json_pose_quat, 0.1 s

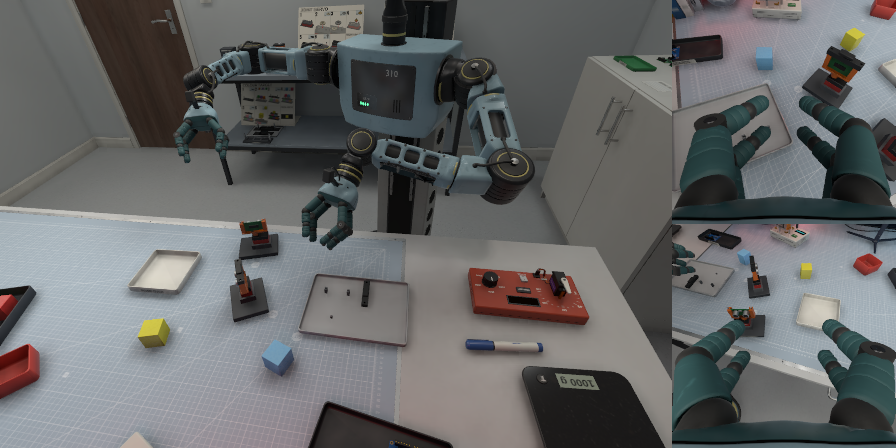R 524 -296 220, 61 55 -57, 67 -75 0, 75, tips 19 -46 131, 19 46 131, -19 46 131, -19 -46 131. L 560 100 134, 81 0 -58, 3 -100 3, 29, tips 19 22 131, 19 -23 131, -19 -23 131, -19 22 131. Base. Camera 978 471 616, -62 -48 -63, -57 82 -6
{"right": {"position": [0.524, -0.296, 0.220], "rotation": [0.164, -0.828, -0.316, -0.434], "gripper": 0.075, "thumb": [0.019, -0.046, 0.131], "index": [0.019, 0.046, 0.131], "middle": [-0.019, 0.046, 0.131], "ring": [-0.019, -0.046, 0.131]}, "left": {"position": [0.560, 0.100, 0.134], "rotation": [0.006, 0.889, 0.018, 0.457], "gripper": 0.029, "thumb": [0.019, 0.022, 0.131], "index": [0.019, -0.023, 0.131], "middle": [-0.019, -0.023, 0.131], "ring": [-0.019, 0.022, 0.131]}, "base": [0.000, 0.000, 0.000]}

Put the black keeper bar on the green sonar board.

{"right": {"position": [0.524, -0.296, 0.219], "thumb": [0.019, -0.047, 0.131], "index": [0.019, 0.045, 0.131]}, "left": {"position": [0.559, 0.156, 0.116], "rotation": [-0.052, 0.885, 0.116, 0.449], "ring": [-0.019, 0.023, 0.131]}}
